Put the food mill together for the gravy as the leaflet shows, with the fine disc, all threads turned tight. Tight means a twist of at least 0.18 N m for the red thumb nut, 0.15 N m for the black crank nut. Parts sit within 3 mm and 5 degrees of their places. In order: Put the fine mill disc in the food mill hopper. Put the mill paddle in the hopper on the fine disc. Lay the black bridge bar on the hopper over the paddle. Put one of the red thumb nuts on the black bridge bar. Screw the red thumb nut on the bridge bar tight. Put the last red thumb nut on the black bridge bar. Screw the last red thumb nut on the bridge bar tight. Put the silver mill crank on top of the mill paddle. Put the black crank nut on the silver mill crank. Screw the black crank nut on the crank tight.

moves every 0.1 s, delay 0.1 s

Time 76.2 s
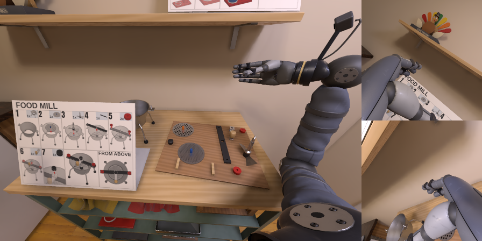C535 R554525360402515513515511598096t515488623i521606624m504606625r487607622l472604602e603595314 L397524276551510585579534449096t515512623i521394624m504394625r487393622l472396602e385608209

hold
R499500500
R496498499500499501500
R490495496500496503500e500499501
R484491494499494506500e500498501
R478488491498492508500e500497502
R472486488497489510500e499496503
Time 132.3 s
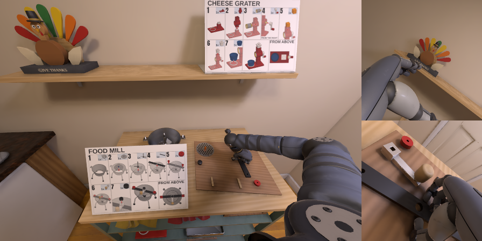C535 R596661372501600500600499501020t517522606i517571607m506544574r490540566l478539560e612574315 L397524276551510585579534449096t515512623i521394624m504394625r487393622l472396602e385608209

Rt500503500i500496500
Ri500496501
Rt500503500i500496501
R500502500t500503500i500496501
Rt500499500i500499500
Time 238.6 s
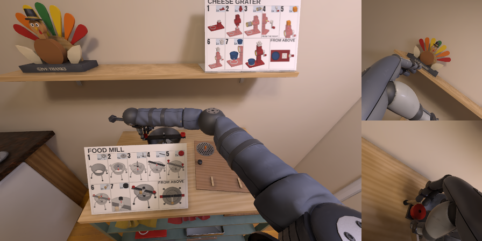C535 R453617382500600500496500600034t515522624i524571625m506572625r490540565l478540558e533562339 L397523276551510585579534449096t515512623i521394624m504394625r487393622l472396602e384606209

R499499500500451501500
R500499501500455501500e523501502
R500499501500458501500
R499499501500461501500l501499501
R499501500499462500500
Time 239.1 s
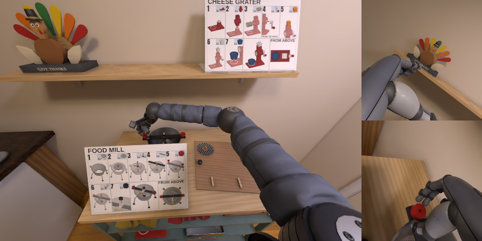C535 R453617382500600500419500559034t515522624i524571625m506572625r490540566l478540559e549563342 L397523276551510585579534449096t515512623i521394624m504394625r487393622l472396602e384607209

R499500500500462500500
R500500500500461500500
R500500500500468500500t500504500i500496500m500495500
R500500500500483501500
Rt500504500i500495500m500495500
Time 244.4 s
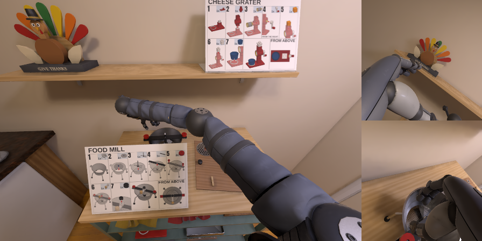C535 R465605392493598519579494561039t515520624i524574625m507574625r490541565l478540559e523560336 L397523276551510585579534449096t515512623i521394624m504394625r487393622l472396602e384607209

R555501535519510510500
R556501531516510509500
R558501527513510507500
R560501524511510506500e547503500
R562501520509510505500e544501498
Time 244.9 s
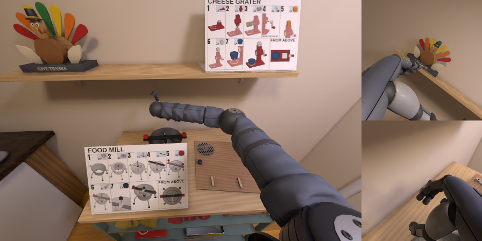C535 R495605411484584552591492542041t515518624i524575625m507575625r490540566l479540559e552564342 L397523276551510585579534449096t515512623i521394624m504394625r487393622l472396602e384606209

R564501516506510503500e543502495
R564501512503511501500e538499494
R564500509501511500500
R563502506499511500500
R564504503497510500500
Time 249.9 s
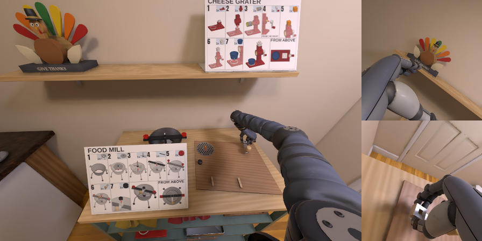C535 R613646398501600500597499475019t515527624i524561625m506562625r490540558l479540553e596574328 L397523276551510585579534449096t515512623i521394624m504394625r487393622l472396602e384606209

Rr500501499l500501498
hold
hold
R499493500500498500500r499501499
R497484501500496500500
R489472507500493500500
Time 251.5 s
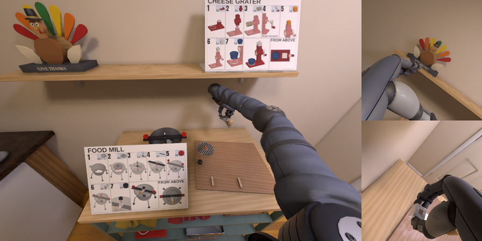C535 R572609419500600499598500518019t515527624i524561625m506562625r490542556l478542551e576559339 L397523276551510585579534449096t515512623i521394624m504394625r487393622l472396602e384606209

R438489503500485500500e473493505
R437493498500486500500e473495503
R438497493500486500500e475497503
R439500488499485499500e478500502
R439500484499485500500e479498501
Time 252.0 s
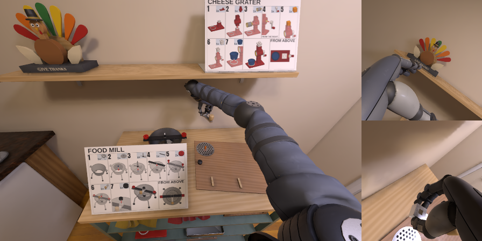C535 R542605421501600499591500541019t515527624i524561625m506562625r490542556l478542551e561557342 L397523276551510585579534449096t515512623i521394624m504394625r487393622l472396602e384607209

R440500478499485500500
R443499473499486500500
R446499469499486500500
R449500464499486500500
R452500460499487501500e490499499
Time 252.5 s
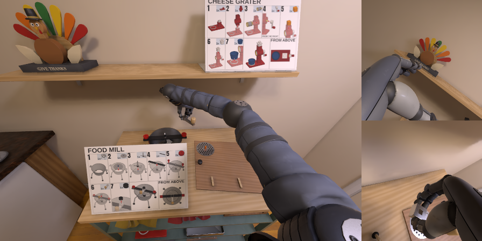C535 R507604408502600498575500567019t515527624i524561625m506562625r490542556l478542551e551556342 L397523276551510585579534449096t515512623i521394624m504394625r487393622l472396602e384606209

R455500458499487501500e488497500
R461500462499487500500
R468501467499489500500
R478502477499491500500
R488502488499493500500t502515496i498492497r500501500
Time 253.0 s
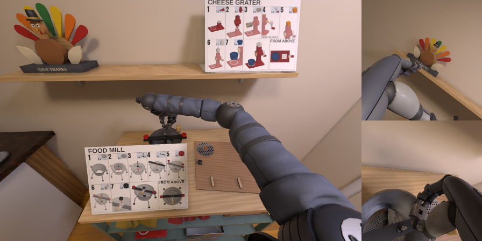C535 R484605387502600498557500582019t515527624i524561625m506562625r490542556l478542551e546557342 L397523276551510585579534449096t515512623i521394624m504394625r487393622l472396602e384607209

R495501495499496500500
hold
hold
hold
R502503499499498498500
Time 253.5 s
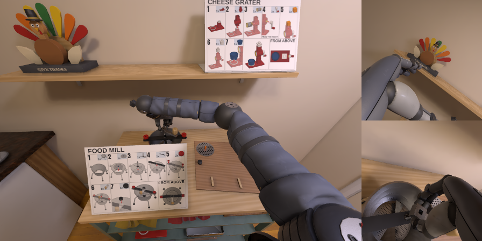C535 R481606384503600497551501586019t516527624i523561625m506562625r490543556l478542551e544558342 L397523276551510585579534449096t515512623i521394624m504394625r487393622l472396602e384607209

R503506499499497496500
R502509499499497497500
R501511499
R501512499500500499500
R500511500
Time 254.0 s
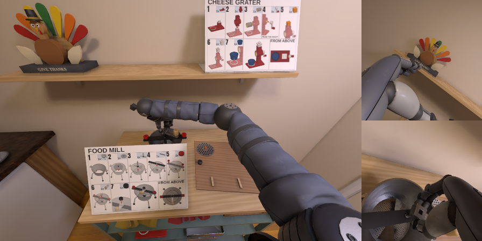C535 R482609383506600496548501588019t516527624i523561625m506562625r490543556l478542551e545559342 L397523276551510585579534449096t515512623i521394624m504394625r487393622l472396602e384607209

R499511500
R500511500e499502500
R500510500
R500507500
R500504500
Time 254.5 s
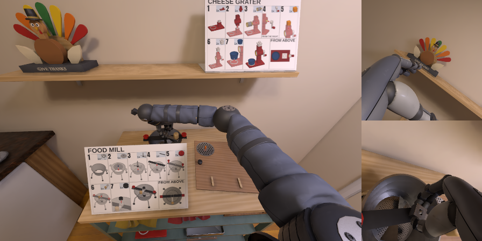C535 R482615383507600496548500588019t516527624i523561625m506562625r490543556l478542551e544561341 L397523276551510585579534449096t515512623i521394624m504394625r487393622l472396602e384606209

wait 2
R500500499
hold
Lt517491502i501493497m500497500
Lt548461497i502480490m500484497r499493498l499498499
Lt560431479i504471482m500471491r498479491l496494496
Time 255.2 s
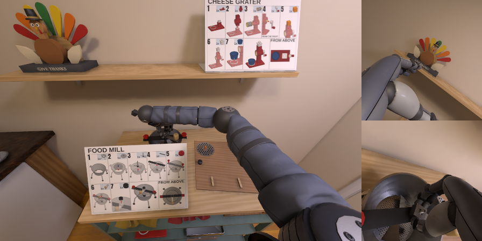C535 R482616383507600496548500588019t516527624i523561625m506562625r490543556l478542551e544562341 L397523276551510585579534449096t518511624i521393624m504393625r487393622l472396602e384606209

Lt539411459i505469476m500462481r496474486l492488490
Lt500419455m500470481r496473481l491486487
Rt500515496i499493498m500493498 Lt481449470m501484488r497483486l492487486
Lt482479489i500497496m501495495r499494495l495493493
Lt490496500i497507507m500507506r500502502
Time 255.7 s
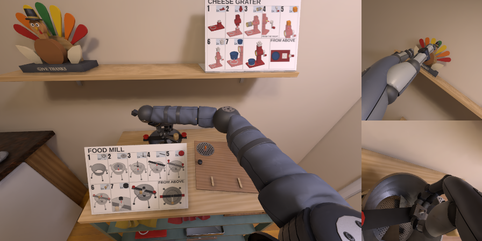C535 R482616383507600496548500588019t516527624i523561625m506562625r490543556l478542551e544562341 L397523276551510585579534449035t568405578i526361602m504350605r483360603l463383592e384606209

Lt495511508i491536523m499541520r501525516l499503502
Lt489526512i492569525m500589506r504574512l505540516
Lt478539508i495579514m502595469r507594476l514574499
Lt467545496i498553502m502563451r506571450l516573469
Lm502521462r504528453l505543457
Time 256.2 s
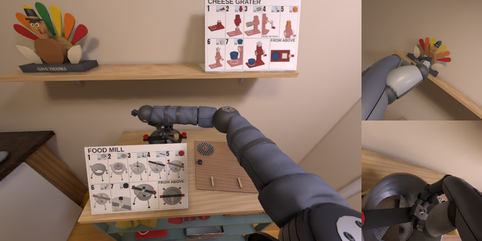C535 R482616383507600496548500588019t515528624i523561625m507562626r490543556l478542551e544562341 L397523276551510585579534449000t548422589i517423629m504435613r486432614l472419604e384606209

Li500506498l504511472
Lt495504497i500504499m500501496r500500493l504500492
Rt501511497i499494498m499494497 Lt498503499i501504499l502499496
Rt500504499i500498499m500498499 L499500503497501497500i501504499
R500499500t500499500i500501500m500501500 L497499509494502494500
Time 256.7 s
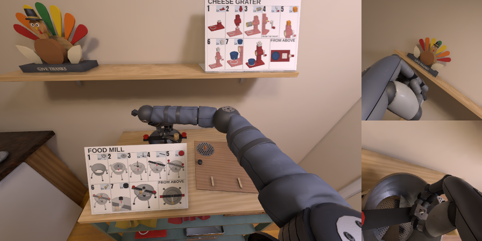C535 R482616383507600496548500588019t515528624i523561625m507562626r490543556l478542551e544562341 L397523276551510585579534449000t522454581i517449625m506456575r490460566l477462562e384606209

R500491500t500498500i500502500m500502500 L493499526489504490500
R500481500500499500500t500497500i500503500m500503500 L489499542485505486500i500501500
R502474500502495502500t500496500i500504500m500504500 L487499550485504486500
R505473498504490503500t500493500i500510500m500511500r500499502l500498504 L488499551486503487500
R507477497505489503500t500495500m500509500r500498506l500499503 L492499545488502490500e484439484
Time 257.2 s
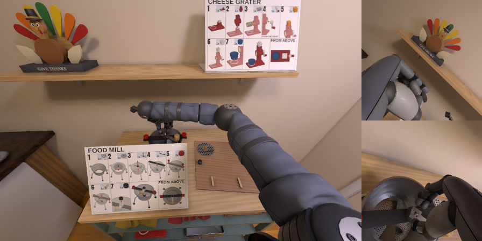C535 R482609383506600497545499589026t515524624i523565625m507566626r490543556l478542551e546559342 L393523292560517578579506439000t522456581i517452625m506457575r490460566l478461560e375589204

R508483497506491503500i500507500r500499504l501498506 L496499534491501492500e490445486
R507489497506492503500l501499504 L496500526493501493500e493466502
R507491496506492503500r500500502l500500503 L495500524493501493500e493490524
R506491497507492504500l500500502e522495499 L497500525493501494500e495503543
R508489497509491504500t500498500i500502500m500502499r500500502 L501500532491501493500e498508559
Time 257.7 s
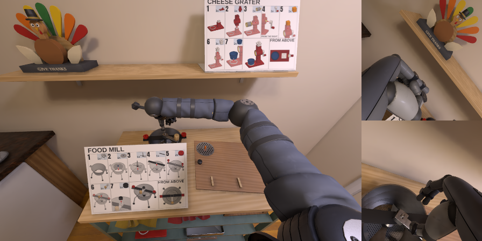C535 R485600382500600509529491595040t515519624i523574625m507575626r490541561l478539557e558555342 L389522310565520573576483437000t521456581i517452625m506457575r490460566l478461560e368568205

R514483495514488505500r500500502l501500502 L506500546487502489500e503500576
R520479492518484506500m500502500r500500502 L514499557483504486500
R524478490519482505500r500500502l501500501 L523499560480504486500
R527480489519481502500 L528503558479503486500
R528482488518479498500r500499501 L532514551480503487500
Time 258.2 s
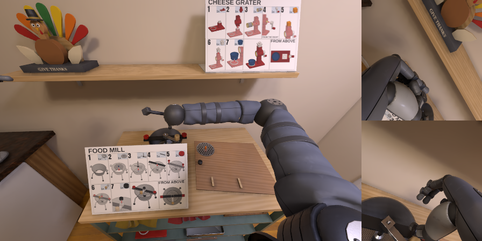C535 R493591379486593534507467594044t515517624i523576625m507577625r490541565l479540559e579553338 L395524335574524563565451442000t521456581i517452625m506457575r490460566l478461560e372565242

R529485487517478494500r500499501 L533526544482503487500
R531489486513478490500 L533537535483502489500
R532496487509478486500 L532545528485502491500
R533505488505478484500 L531550522487502492500
R532515489500478483500 L530553518489501492500
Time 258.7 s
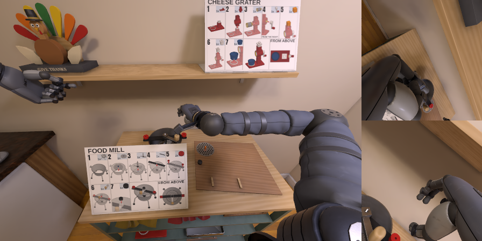C535 R509584373481584551465445576044t515517624i523576625m507577625r490540566l479539559e608554322 L413539357583526550548422460000t521456581i517452625m506457575r490460566l478461560e383563265

R530528490495478483500 L529554515490501493500
R528538491491479484500 L529555512490502495500e510523506
R526547493487480485500 L527556510491502495500
R523553495484480487500 L527557509491501495500
R519559496483482489500 L528557509491501495500
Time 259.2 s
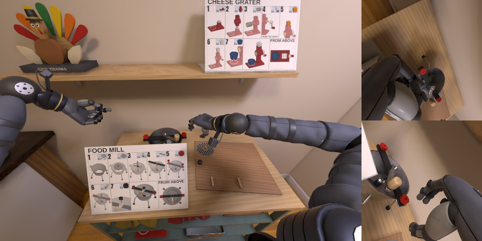C535 R525601367489593535424470558044t515517624i523576625m507577625r490540566l479539559e622556305 L429568364587525542537411475000t521456581i517452625m506457575r490460566l478461560e389576270

R516562496483483491500e491501513 L529556509492501496500e509515504
R513563497485484493500e486501519 L531555509492501496500e518522507
R508560498488486494500 L532551509492501496500
R504554498491488496500 L536546510491502495500
R500543500495491498500 L536536510492502496500
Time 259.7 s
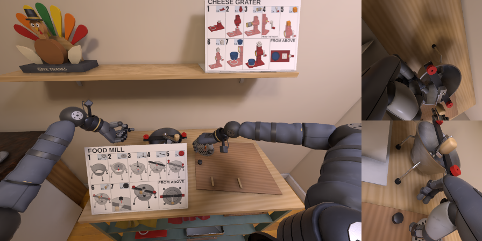C535 R534634364499600505407497537044t515517624i523576625m507577625r490540566l479539559e617558312 L446598369590523536529405490000t521456581i517452625m506457575r490460566l478461560e399589273

R499529500498495500500 L532523507494501498500
R498516499500497500500 L526512503497500499500
R499506499500499500500 L519506498
L514504496
L510502497
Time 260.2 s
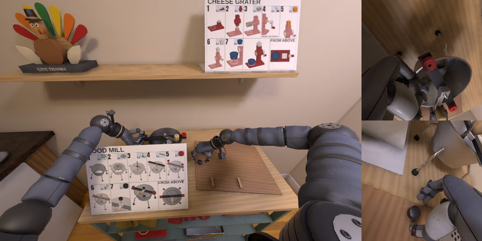C535 R533649364500600500404500528044t515517624i523576625m507577625r490540566l479539559e612562318 L461610372592523532524403498000t521456581i517452625m506457575r490460566l478461560e408593278

L508502499
hold
L501500499
L500499499
hold
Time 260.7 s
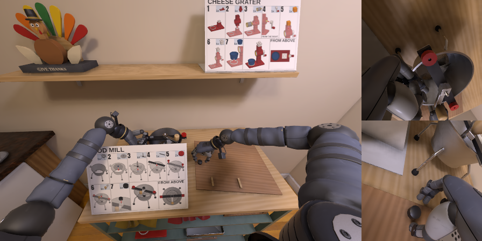C535 R533649364500600500404500528044t515517624i523576625m507577625r490540566l479539559e612562318 L465611371592523533525403498000t521456581i517452625m506457575r490460566l478461560e409595278

R499501500
R498507502
R497512502
R498513502501500500500
R499511500t500505500i500496500m499495500
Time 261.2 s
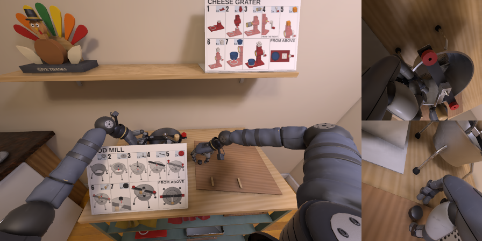C535 R532652365500600500404500528044t515517624i523576625m507577625r490540566l479539559e611563319 L465611371592523533525403498000t521456581i517452625m506457575r490460566l478461560e410595278

hold
Ri500496500m500495500
R500500500t500503500i500496500m500495500
Rt500503500i500496500m500495500
Ri500496500m500495500
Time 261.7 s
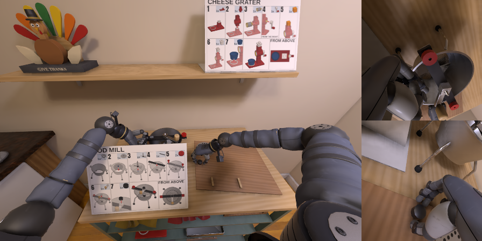C535 R532654365500600500404500528033t515522624i523571625m506570625r490540566l479539559e610565320 L465611371592523533525403498000t521456581i517452625m506457575r490460566l478461560e410595278

Rt500503500i500496500m500495500
Rt500503500i500496500m500495500
Rt500503500i500496500m500495500
Rt500504500i500496500m500495500
Rt500499500i500496500m500500499
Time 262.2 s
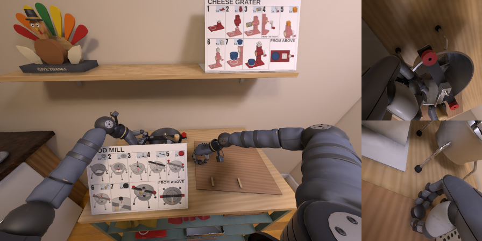C535 R532654365500600500404500528023t515525624i523565625m506563626r490540566l479539559e610565320 L465611371592523533525403498000t521456581i517452625m506457575r490460566l478461560e410595278

Ri500495500
Rt500503500i500499500m500497499
Rt501510498i500499499m500494499r500500499l500500499
Rt501513498i499498499m500493499r500500497l500500497
Rt501511498
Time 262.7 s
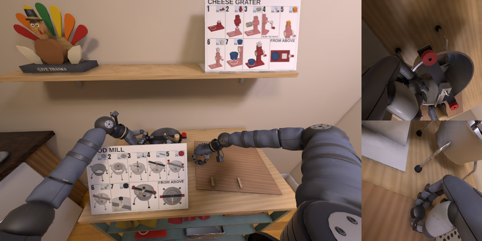C535 R532654365500600500404500528021t515526624i524563625m506562626r490540565l479539559e610565320 L465611371592523533525403498000t521456581i517452625m506457575r490460566l478461560e410595278

R500499500t500511498i499496499m500494498r500500497
R500495500r500500497l501501498
R500491500m500493497l501501498
R500487500t500511497i500495498r500500497l501501498
R500486500m499493497r500501497l500500498e502492499
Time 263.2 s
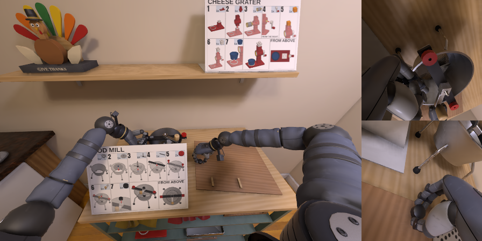C535 R532652365500600501404500528020t515527625i523563625m507562626r490540561l479540555e610564319 L465611371592523533525403498000t521456581i517452625m506457575r490460566l478461560e410595278

R500491500l500500498
Rt501512497i499496499r500501497l500500498
Rl500501498
Rr500501498
R500497500t500513497i499495499m500493497l500501499
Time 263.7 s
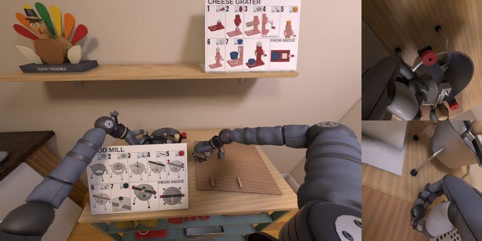C535 R532649365500600500404500528020t516527624i524563625m506561625r490541557l478541552e611562319 L465611371592523533525403498000t521456581i517452625m506457575r490460566l478461560e410594278

R500488501501499500500r500501499
R499476506503499500500r499502499
R498462515509498501500i499494498
R497452524515497503500m500492496
R497449532519497503500t500514496
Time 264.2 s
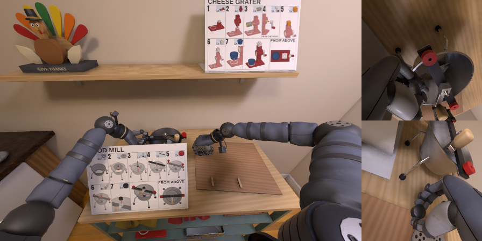C535 R532636370498599510403496526020t515527624i523562625m506561625r490543556l478542551e613559316 L465611371592522533525403498000t521456581i517452625m506457575r490460566l478461560e410594278

R495451537521497503500m500492497
R492454540523497504500e499493500
R487457542523497504500e494492506
R479461541521496503500e487494514
R469468537517495503500e478496521
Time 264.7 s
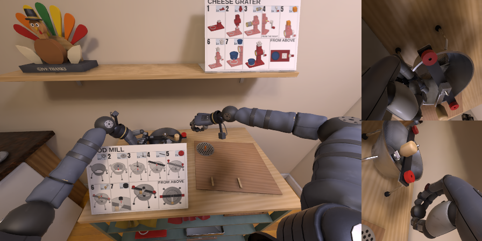C535 R528612390491589544403482516020t515527624i523562625m507561625r490543556l478542551e614555316 L465611371592523533525403498000t521456581i517452625m506457575r490460566l478461560e409594278

R454482525507493502500e468496528
R444492511496493499500e458494532
R442497494485494495500
R447497480478496492500
R455497473475497491500
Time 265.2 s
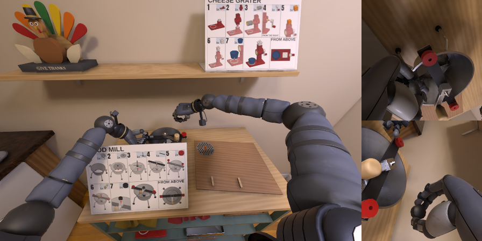C535 R501603398487590542401484504020t515527624i523562625m507561625r490543556l478542551e595551330 L465610371592523533525403498000t521456581i517452625m506457575r490460566l478461560e410594278

R463498472475497492500e457491517
R470500475478497493500e461493513
R476501480483498494500
R484502487488498496500
R491502493493498498500
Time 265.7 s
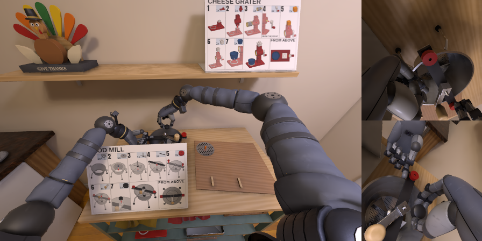C535 R484603385499600504400499503020t515527624i523562625m507561625r490543556l478542551e574548339 L465611371592523533525403498000t521456581i517452625m506457575r490460566l478461560e410594278

R497501497
hold
hold
hold
R500505498
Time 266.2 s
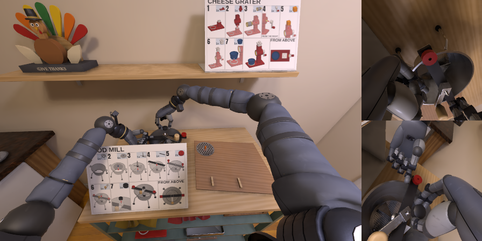C535 R482604383500600500400500502020t515527624i523562625m507561625r490543556l478542551e570548340 L465611371592523533525403498000t521456581i517452625m506457575r490460566l478461560e409594278

R499510496500501501500
R500513496
R500513498
R500511500
R500508500
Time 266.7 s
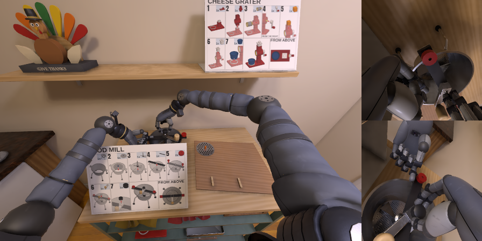C535 R482609382499600500400499503020t515527624i523562625m507561625r490543556l478542551e571551340 L465611371592523533525403498000t521456581i517452625m506457575r490460566l478461560e409594278

R500505500t501514497i499495499m499491496
hold
hold
hold
R500501500500515499500e506485497
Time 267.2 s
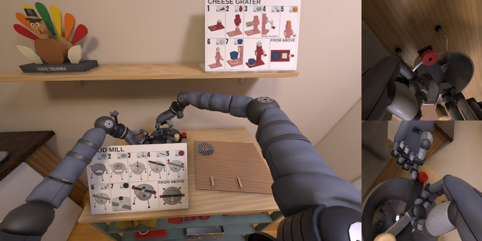C535 R482611382499600500400499503019t515527624i523563625m506561625r490543556l478542551e571552340 L465611371592523533525403498000t521456581i517452625m506457575r490460566l478461560e410594278

R500501501500530499500e507469495
R501501500500535500500
R501501500500534500500
R501501500500532500500
R501501500500530500500e488476496
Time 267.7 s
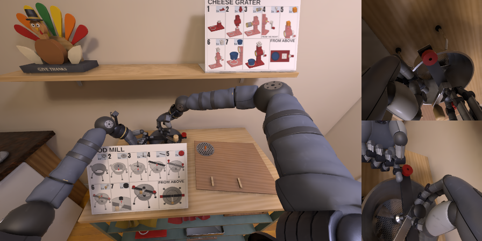C535 R482611383500600500415500552019t515527624i523563625m506561625r490543556l478542551e572539338 L465611371592522533525403498000t521456581i517452625m506457575r490460566l478461560e410595278

R501501500499532499500e491492499
R501501500499537500500e493509504
R502501500500541500500e488513506
R502501500500547500500
R501501499500552500500
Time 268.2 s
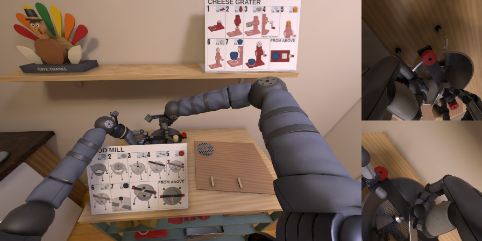C535 R482611382500600500465500594019t516528625i523563625m506561625r490543556l478542551e566536338 L465611371592523533525403498000t521456581i517452625m506457575r490460566l478461560e410594278

R501501499500555499500e452500502
R501501499499557499500
R501501499499557500500e448508498
R501501499500556500500
R501501498500555499500
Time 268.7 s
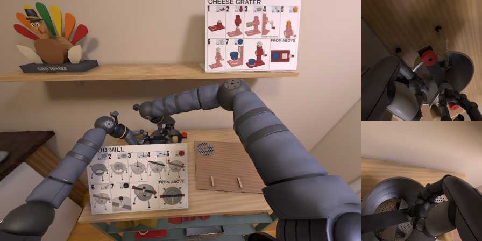C535 R483611382499600500563500578019t516527625i523563625m506561625r490543556l478542551e543537339 L465611371592522533524403498000t521456581i517452625m506457575r490460566l478461560e410595278

R501501498499555499500t500513496e453520491
R500501499499542500500t500506498i500497499m500496498
R500501499500521500500t501500500i500501500m500501500
R501501499500506500500t500499500i500502500m500502500
Rt500497500i500503500m500503500
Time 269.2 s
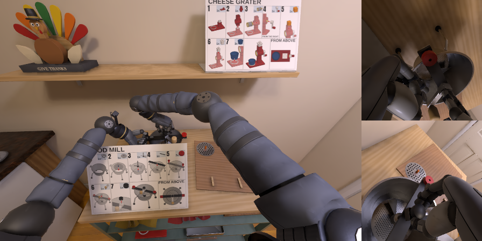C535 R483611382500600500598500518022t516526624i524564625m506562625r490543556l478542551e524546336 L465611371592522533525403498000t521456581i517452625m506457575r490460566l478461560e410594278

Rt500497500i500504500m500504500
Rt500494500i500507500m500509500r500498502l500499502
Rt500496500i500506500r500499504l501498503
Rt500499500r500498507l501498506
hold
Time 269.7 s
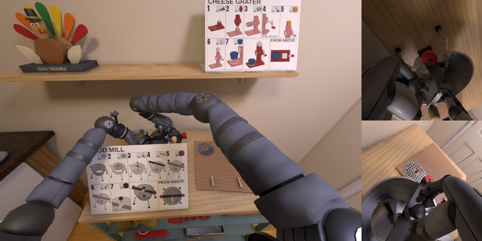C535 R483611382500600500598500519035t515520624i524571625m506571625r490542559l478540554e524546336 L465611371592522533525403498000t521456581i517452625m506457575r490460566l478461560e410594278

Rr500500504l500500503
Rr500500502l500500502
R499500501500487500500t499500500r500500502l500500502
R498500502500466500500e521482505
R499499502500452500500
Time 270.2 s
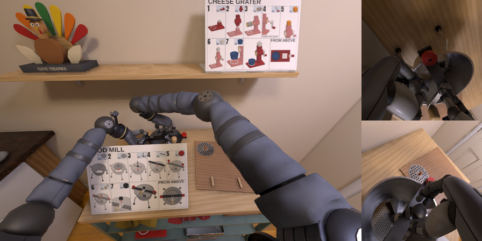C535 R482611382500600500595500533035t515521624i524572625m506572625r490541564l478539559e525545336 L465611371592522533524403498000t521456581i517452625m506457575r490460566l478461560e410594278

R500498501500448500500r500499501
R500499500500448501500e543482505
R500500500500449501500r500499501
R500500499500449500500e546490501
R500500499500448500500
